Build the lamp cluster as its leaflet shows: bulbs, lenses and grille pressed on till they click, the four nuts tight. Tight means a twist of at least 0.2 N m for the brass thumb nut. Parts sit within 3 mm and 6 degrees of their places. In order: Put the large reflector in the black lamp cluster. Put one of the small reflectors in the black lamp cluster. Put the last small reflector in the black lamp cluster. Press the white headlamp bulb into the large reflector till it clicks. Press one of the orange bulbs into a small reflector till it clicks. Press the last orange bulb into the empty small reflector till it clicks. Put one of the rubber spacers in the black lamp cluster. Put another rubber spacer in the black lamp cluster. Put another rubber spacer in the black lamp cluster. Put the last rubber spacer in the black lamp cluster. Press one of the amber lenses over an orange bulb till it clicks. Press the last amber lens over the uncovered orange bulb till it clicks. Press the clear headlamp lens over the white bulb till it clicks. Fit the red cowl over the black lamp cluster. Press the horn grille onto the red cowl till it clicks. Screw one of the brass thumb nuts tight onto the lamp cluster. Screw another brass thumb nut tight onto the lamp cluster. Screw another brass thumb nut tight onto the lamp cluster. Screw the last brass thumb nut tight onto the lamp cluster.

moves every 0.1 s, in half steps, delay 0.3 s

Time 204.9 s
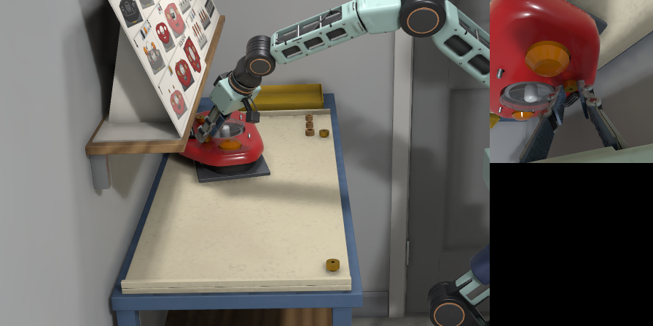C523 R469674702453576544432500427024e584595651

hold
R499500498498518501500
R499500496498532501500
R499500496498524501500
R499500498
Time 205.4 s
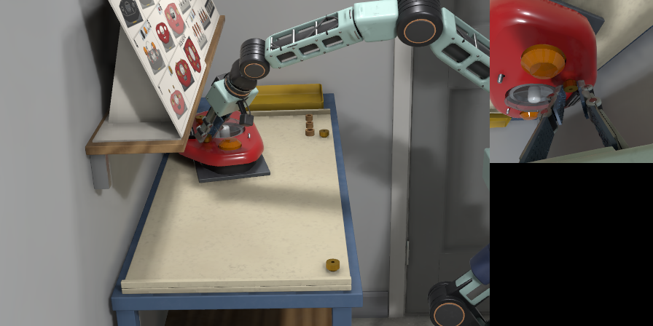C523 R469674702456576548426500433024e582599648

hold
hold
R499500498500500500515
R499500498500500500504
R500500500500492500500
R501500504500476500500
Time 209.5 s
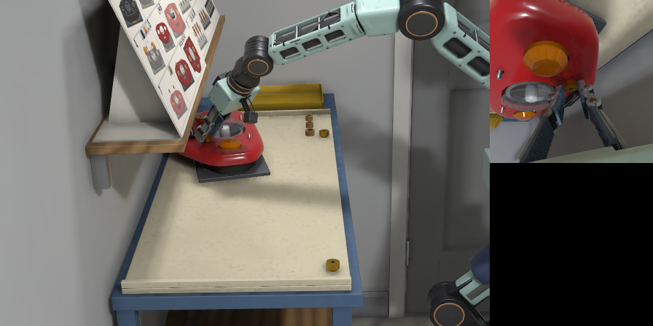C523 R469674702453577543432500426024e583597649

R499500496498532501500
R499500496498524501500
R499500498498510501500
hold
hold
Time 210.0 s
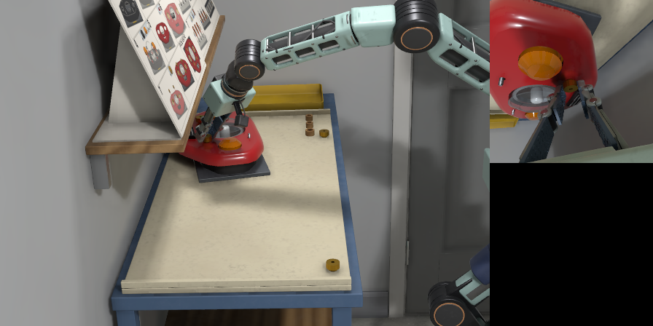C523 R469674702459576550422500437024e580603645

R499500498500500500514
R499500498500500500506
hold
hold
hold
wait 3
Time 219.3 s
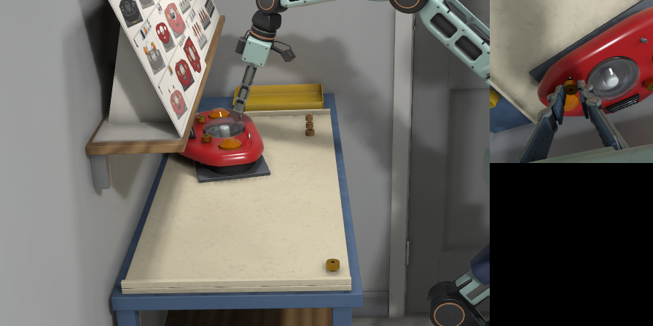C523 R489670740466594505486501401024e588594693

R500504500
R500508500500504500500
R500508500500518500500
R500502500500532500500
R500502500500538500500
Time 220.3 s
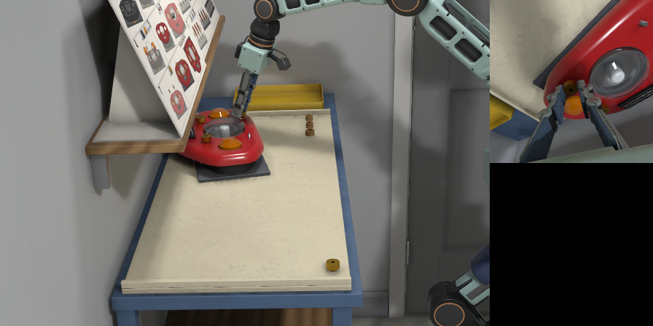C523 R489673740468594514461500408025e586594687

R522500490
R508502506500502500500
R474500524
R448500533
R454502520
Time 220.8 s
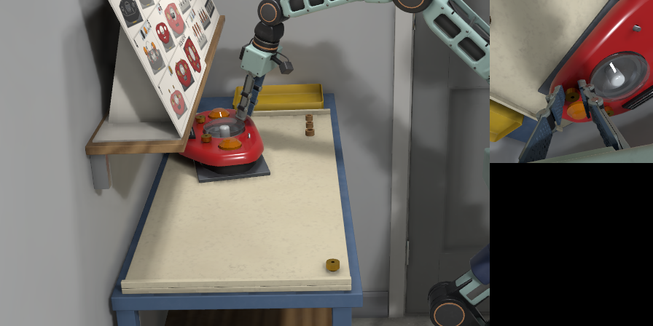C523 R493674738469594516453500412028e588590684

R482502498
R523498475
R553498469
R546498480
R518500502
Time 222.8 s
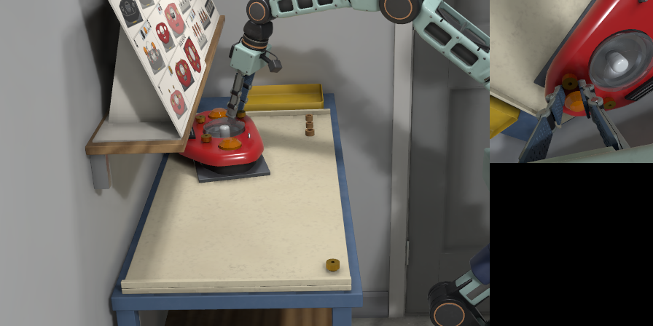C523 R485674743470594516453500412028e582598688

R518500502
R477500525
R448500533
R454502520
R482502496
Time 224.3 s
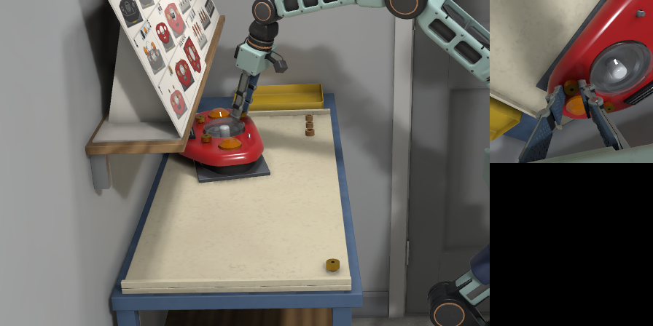C523 R487674742470594516453500412028e583596687

R546498480
R518498502
R477502525
R448502533
R454502520
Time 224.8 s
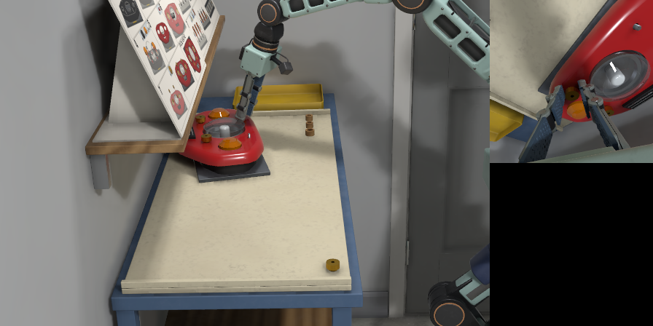C523 R493674738469593517453500412028e588591683

R484502497
R523498475
R551500470
R546500480
R518498502
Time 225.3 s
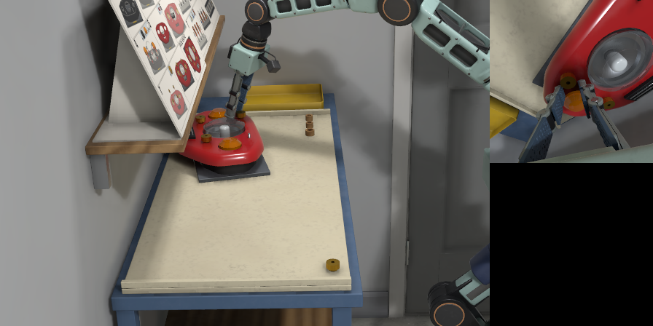C523 R485674742470594516453500412028e582598687

R475500526
R448502533
R456502519
R480502498
R512498485
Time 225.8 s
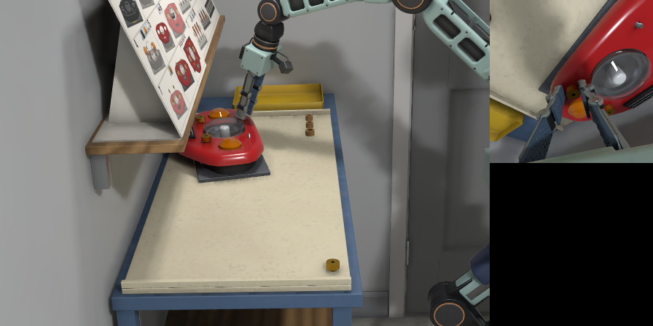C523 R492674739469594517453500412028e586593685

R530500488
R523500492
R508500497
hold
hold
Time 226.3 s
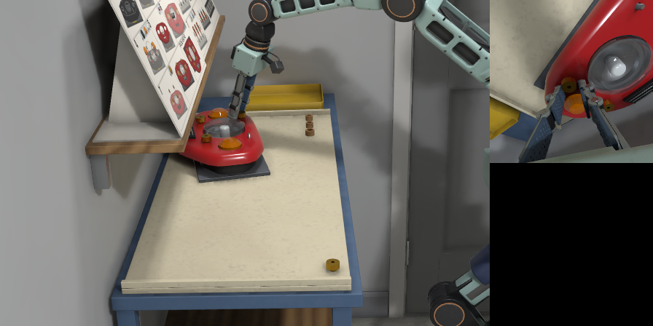C523 R488674741469594517453500412028e584595686

R515500488
R527500480
R524496490
R507498508
R473500526
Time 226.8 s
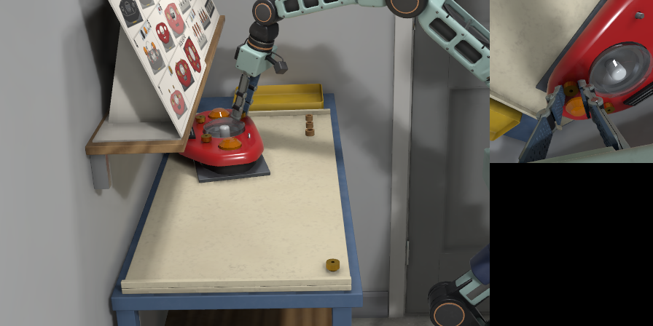C523 R490674739469594517453500412028e586593685

R448502533
R454504520
R482502498
R521498476
R553500469
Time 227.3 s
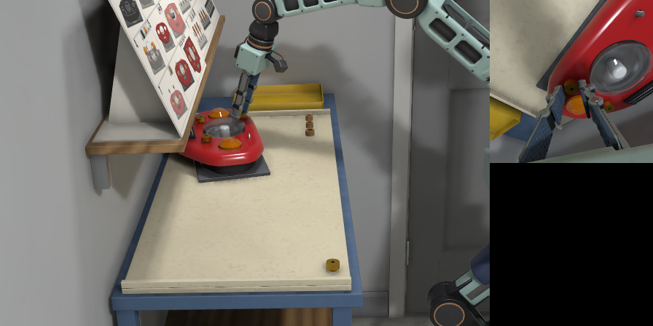C523 R487674742470594516453500412028e584596687

R548500479
R520498502
R474500524
R446502533
R456504519
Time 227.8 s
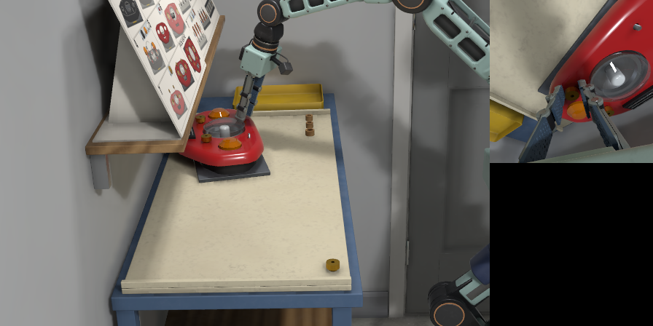C523 R493674738469594517453500412028e588590684

R484502497
R525496474
R553498469
R546500480
R518500502e508490493
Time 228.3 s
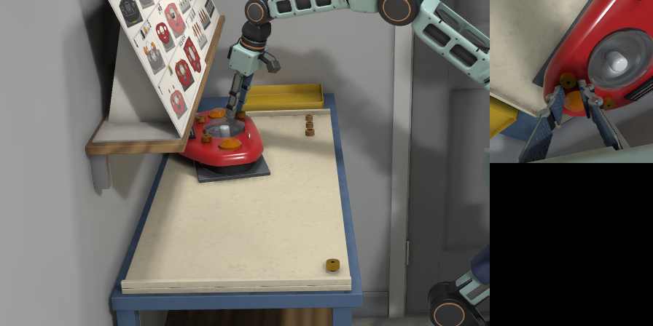C523 R485674742470594516453500412028e582598688

R474500524
R448500533
R454502520
R484502497
R523498473
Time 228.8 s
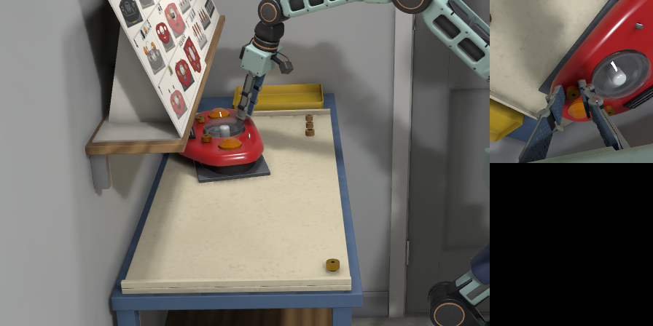C523 R491674740469594517453500412028e586593684

R552500467
R548500479
R518500502
R475500526
R448500533
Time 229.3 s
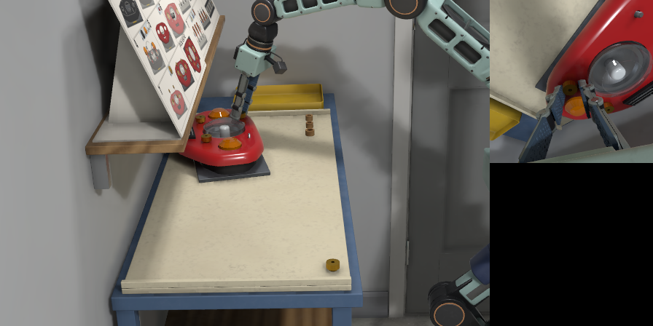C523 R491674739469594517453500412028e586592684

R454502520
R482502498
R523498475
R552498467
R546498480
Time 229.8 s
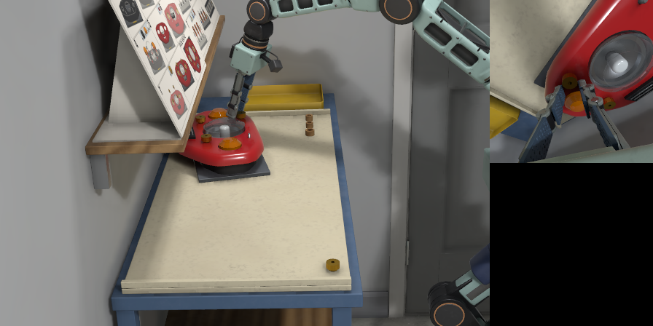C523 R485674743470594516453500412028e582598688

R518498502
R475502526
R448502533
R456502519
R480502498
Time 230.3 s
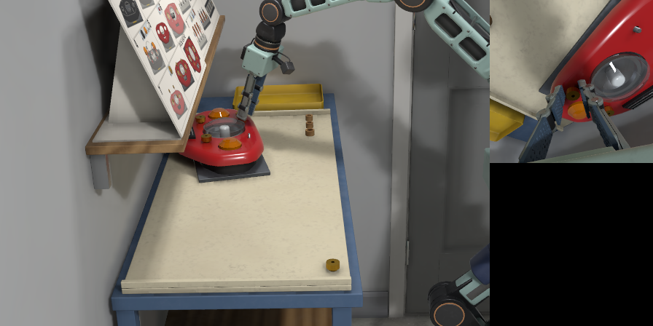C523 R493674739469593517453500412028e588590683

R509500484
R528500488501498502500
R525500492500490500500
R509498497500484500500
R501502502500488500500
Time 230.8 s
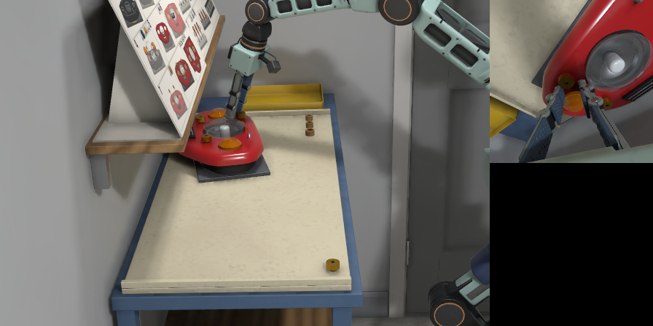C523 R485674741470594516453500412028e583597687

hold
hold
R500500500500500500489
hold
hold
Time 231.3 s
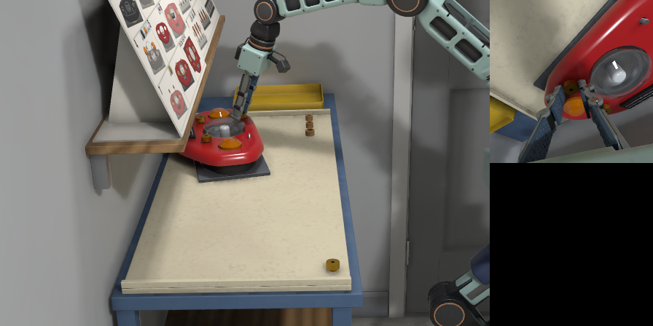C523 R489674740468594514460500408028e586593687

hold
hold
hold
R500500500500502500490
R500500500500516500500
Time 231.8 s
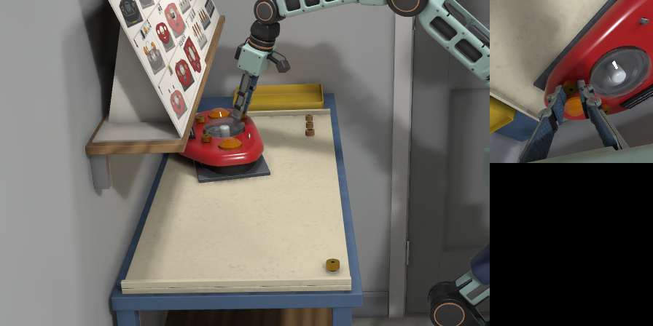C523 R489674740468594514460500408024e586593687

R500500500500532500500
R499500498500540500500
R499500498500540500500
R499500498500540500500
R499500498500538500500
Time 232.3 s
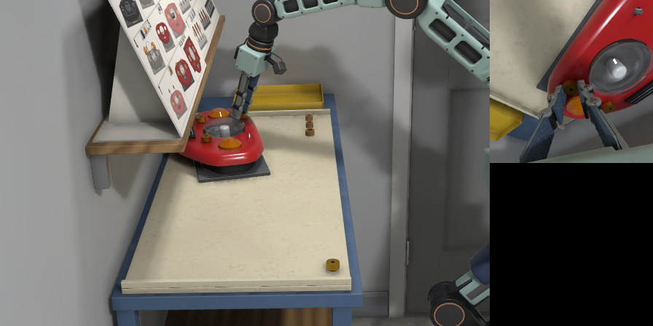C523 R489674740469594518450500413024e585594685

R499500498500524500500
hold
hold
R499500498498518501500
R499500498498532501500
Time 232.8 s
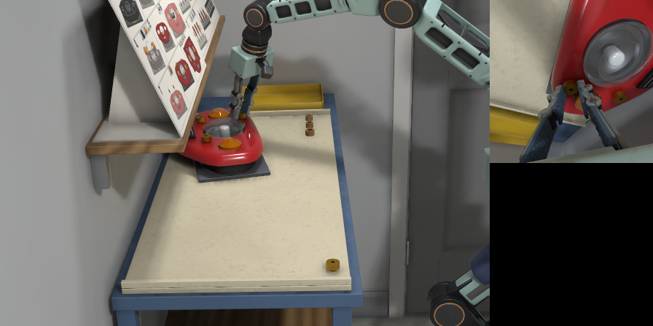C523 R489674740477594526425500433024e581597679

R499500498500524500500
R499500498500510500500
hold
hold
R500500500500518500500
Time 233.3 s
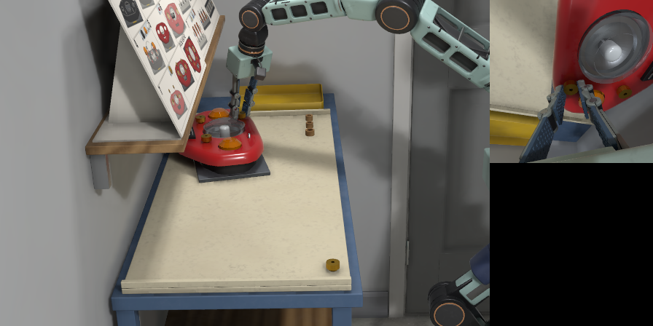C523 R489674740481594529417500445024e579600677

R499500498500532500500
R497500499500524500500
hold
hold
R500500500501502502514
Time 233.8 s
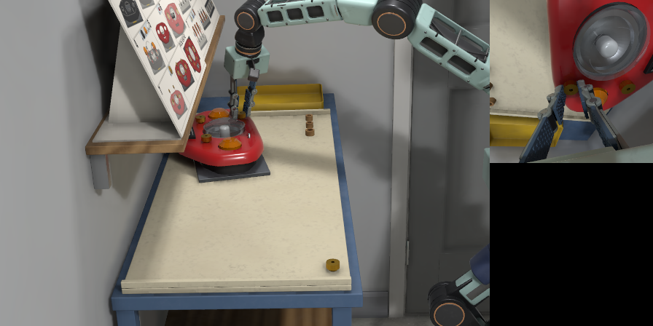C523 R489674740485594532410500457024e577602677

R498500501498502501504
R500500500498498501500
R501500502500484500500
R503498501500468500500
R501498502500462500500
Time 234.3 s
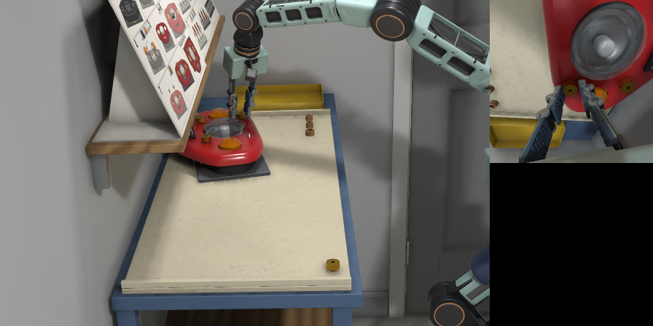C523 R489674740486594531409500459028e576603677

R501498502500460500500
R500500500500460500500
R501500502500462500500
R500500500500462500500
R500500500500460500500
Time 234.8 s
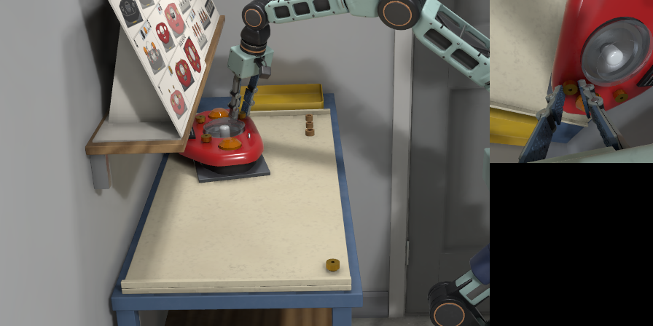C523 R489674740477594526426500433028e580598679

R503500501498460501500
R500500500498464501500e511494519
R500500500500478500500
hold
hold
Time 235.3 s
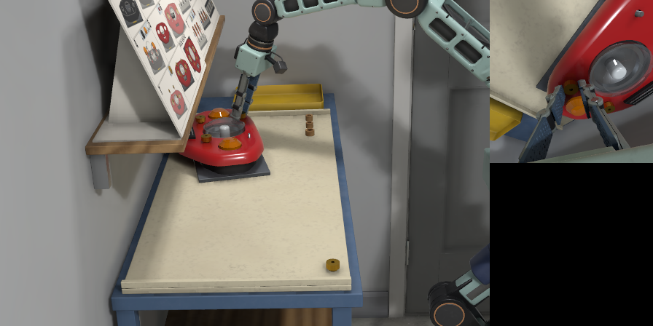C523 R489674740469594516455500411028e585594685

R500500500500500500489
hold
hold
hold
hold
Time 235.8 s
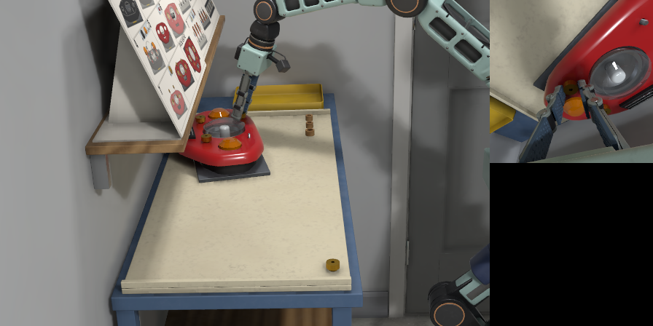C523 R489674740468594514461500408025e585594687

hold
R500500500500504500490
R500500500500518500500
R500500500500532500500
R499500498500540500500
R499500498500542500500
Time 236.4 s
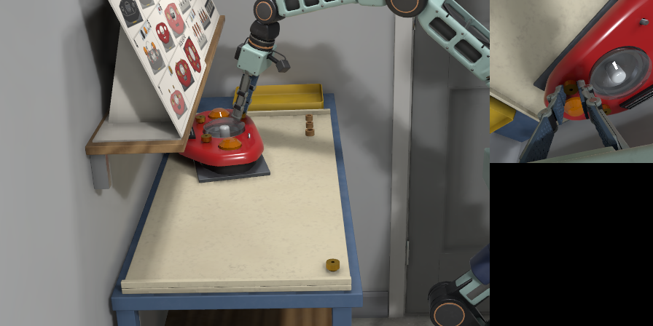C523 R489674740468594514460500408024e585594686

R499500498500540500500
R499500498500536500500
R500500500498524501500
hold
hold
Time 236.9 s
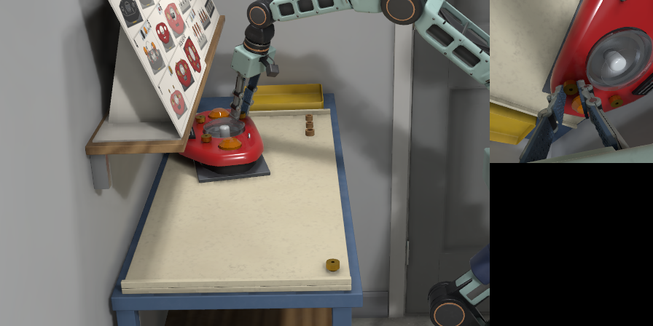C523 R489674740474594524432500426024e582596680

R499500498501520502500
R499500498501532502500
R499500498500524500500
hold
R500500500498504501500
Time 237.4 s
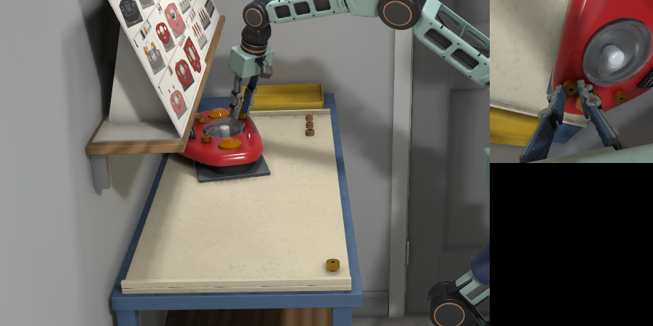C523 R489674740478594527422500437024e580598678

hold
R499500498500506500500
R499500498500520500500
R499500498500530500500
R497500499500522500500
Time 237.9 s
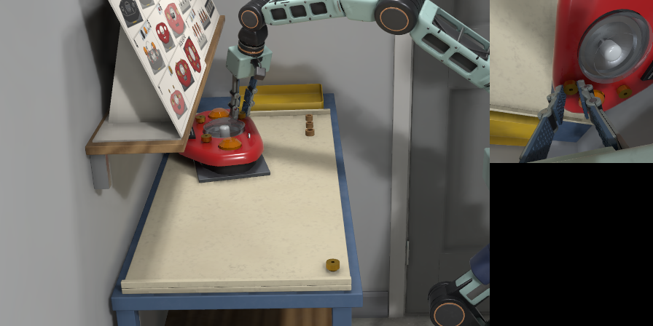C523 R489674740481594529417500445024e578600677

hold
hold
R499500498499502503515
R500500500499502503506
R500500500
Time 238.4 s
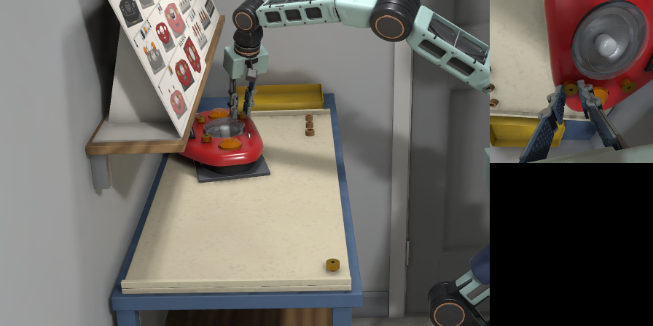C523 R489674740486594532409500458024e576603676

hold
hold
hold
R503476497
R505456490500500500503
R509454470500498500500
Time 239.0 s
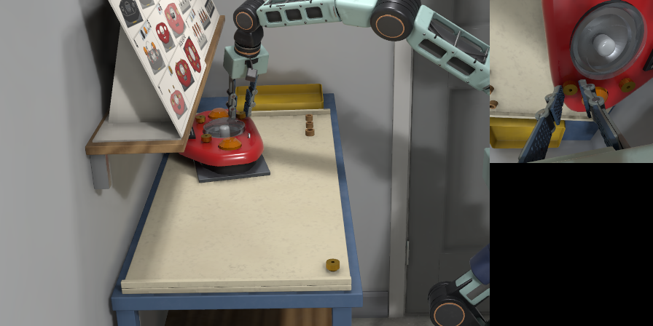C523 R489674740485594531409499459030e576603676

R512468447499496498506
R520478423497494497500
R524482405497494497503
R527490395497494497500
R529496393497494497503
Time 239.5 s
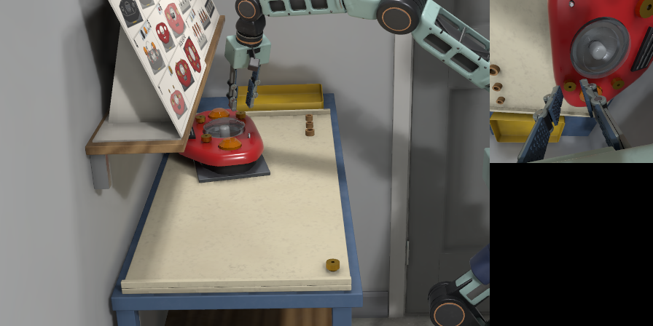C523 R491666733485594531410499457037e579598673

R529500395495492498500
R529504395495492498503
R528508397497494497500
R527510395497494497503
R528510397497494497500
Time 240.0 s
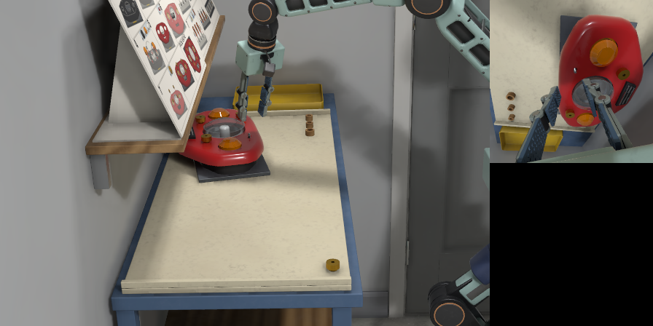C523 R498664705484595526413499451043e591587659

R531510394494492496500e532488464
R529508395494492496500
R528506397497494497500
R529506395497494497500
R531506392497492497500
